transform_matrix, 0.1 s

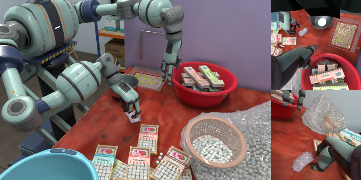R 551 -158 49, 0 0 -100, 97 -25 0, 15, tips 15 21 124, 19 33 77, 4 68 125, -10 32 70. L 691 62 185, 49 56 -67, 38 56 74, 0, tips 55 -103 75, 27 -144 97, 5 -41 64, -18 -145 97. Camera 816 -736 575, -32 77 -55, 92 39 0
right matrix: 0.250 0.968 -0.002 0.551 0.968 -0.250 -0.004 -0.158 -0.005 -0.001 -1.000 0.049; gripper: 0.015; thumb: 0.015 0.021 0.124; index: 0.019 0.033 0.077; middle: 0.004 0.068 0.125; ring: -0.010 0.032 0.070
left matrix: -0.786 0.375 0.492 0.691 0.615 0.558 0.557 0.062 -0.065 0.740 -0.669 0.185; gripper: 0.000; thumb: 0.055 -0.103 0.075; index: 0.027 -0.144 0.097; middle: 0.005 -0.041 0.064; ring: -0.018 -0.145 0.097

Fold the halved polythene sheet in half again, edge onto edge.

right matrix: 0.250 0.968 -0.002 0.551 0.968 -0.250 -0.005 -0.158 -0.005 0.000 -1.000 0.049; gripper: 0.010; thumb: 0.014 0.020 0.125; index: 0.020 0.038 0.087; middle: 0.005 0.053 0.119; ring: -0.010 0.032 0.069
left index: 0.027 -0.143 0.097; ring: -0.018 -0.144 0.097
